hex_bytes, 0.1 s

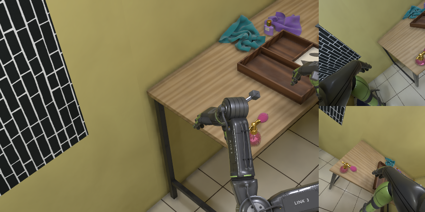R 381 1208 1275, 1 100 0, -61 0 79, 96, tips 15 -12 123, 21 106 124, 4 106 125, -13 107 122, -28 104 102. L 49 1192 1091, 1 100 0, 61 0 -79, 96, tips 15 12 123, 21 -106 124, 4 -106 125, -13 -107 122, -28 -104 102. Base. Camera 1484, -8 69 72, 99 12 0

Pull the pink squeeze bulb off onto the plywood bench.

7FC7FB7FE8008008000008008008008008008008008008008008008008008008008058067FC8008008000008008008008008008008008008008008008008008008008E58C083A
